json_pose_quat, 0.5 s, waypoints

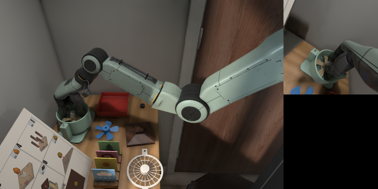R 764 -164 836, 0 -1 -100, 100 -7 0, 8, tips 20 37 149, 21 73 151, 8 54 78, -13 50 69. Base. Camera 468 411 1426, 3 -76 -65, -100 -4 0
{"arm": {"position": [0.764, -0.164, 0.836], "rotation": [0.003, 0.731, 0.682, -0.006], "gripper": 0.008, "thumb": [0.020, 0.037, 0.149], "index": [0.021, 0.073, 0.151], "middle": [0.008, 0.054, 0.078], "ring": [-0.013, 0.050, 0.069]}, "base": [0.000, 0.000, 0.000]}

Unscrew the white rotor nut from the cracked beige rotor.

{"arm": {"position": [0.764, -0.163, 0.835], "rotation": [0.004, 0.548, 0.836, -0.006], "gripper": 0.000, "thumb": [0.020, 0.042, 0.147], "index": [0.022, 0.065, 0.148]}}
